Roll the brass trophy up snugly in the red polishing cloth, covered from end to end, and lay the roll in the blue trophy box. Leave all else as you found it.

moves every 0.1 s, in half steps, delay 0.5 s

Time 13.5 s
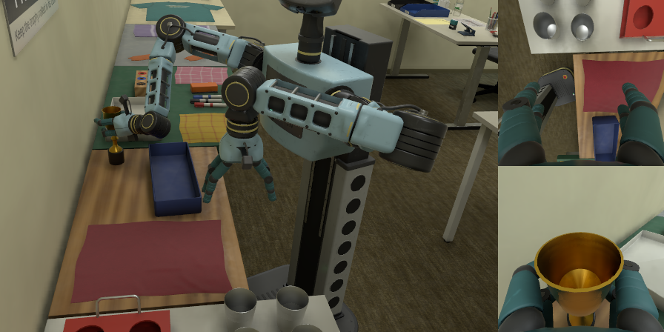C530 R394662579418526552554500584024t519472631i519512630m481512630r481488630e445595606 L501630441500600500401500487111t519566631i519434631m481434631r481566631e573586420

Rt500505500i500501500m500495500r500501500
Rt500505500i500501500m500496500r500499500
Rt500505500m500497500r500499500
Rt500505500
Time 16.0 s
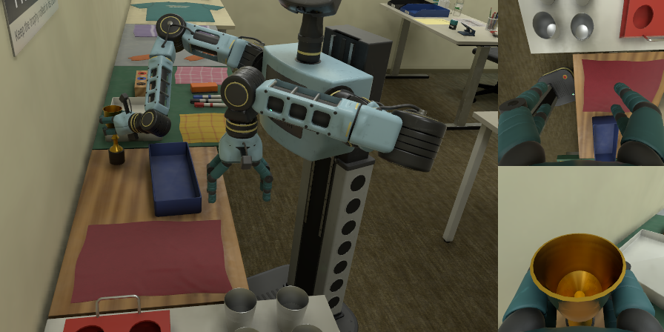C530 R395660577419528552555501584000t519492629i519504629m481503630r481493630e445594606 L500630441500600500401500487092t519554631i519446631m481446631r481554631e573586420

R560490392462524477500r500531478 L486516504t500495500i500512500m500512500r500488500
R567500384460526476500m500469477e492494418 L486518504t500495500i500505500m500505500r500495500
R569506380459526476500e498488415 L488518505t500497500i500505500m500505500r500495500
R572506380457526475500e504480412 L488518505499498502500t500497499i500503499m500503499r500497499
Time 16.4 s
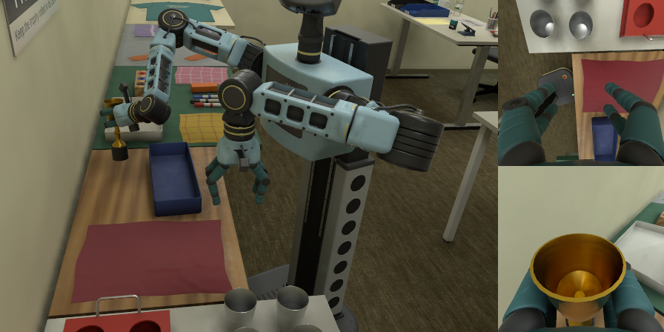C530 R400651569426540554561506579000t519492629i519504629m481503630r481493630e446591605 L499632442500600500401501487065t519539631i519458631m481458631r481542631e572586420

R572506378457526475500e509482416 L487518507t500493499i500510498m500510498r500490498
R572506378457524475500e508494425 L486520506t500498499i500503499m500503499r500497499
R570508379457524475500e506508433 L487522507t500494499i500509498m500509498r500491498
R567512384457524475500i500479488e504520441 L488524505t500503501i500497501m500497501r500503501
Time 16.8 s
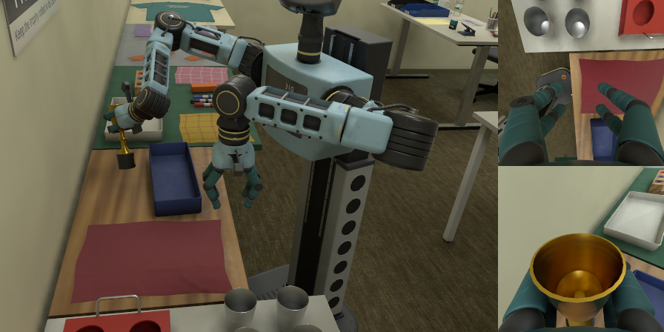C530 R410650551439559553572513568000t519492628i519503629m481503630r481493630e444590595 L497635442501600500401501487046t519531631i519469631m481469631r481531631e570586420

R566514386459524476500e506522442 L488526505i500497501m500497501r500503501
R565520392460524476500 L490530506
R564522394462522477500 L490534506
R562526397464520478500 L490540506
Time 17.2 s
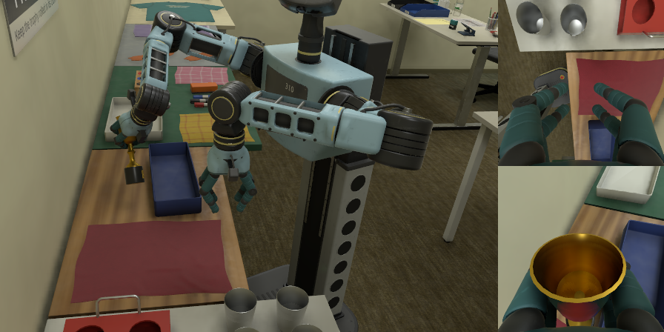C530 R422652531455577545583517554000t519492628i519503629m481503630r481493630e445587581 L494638442500600500401500486035t519526630i519474630m481474630r481526630e568586420

R560530401466520479500i500480488m500469476r500532477 L490544506
R557532403467518480500 L491546504
R556534405468518483500 L493550505
R556534405468518483500 L493550505
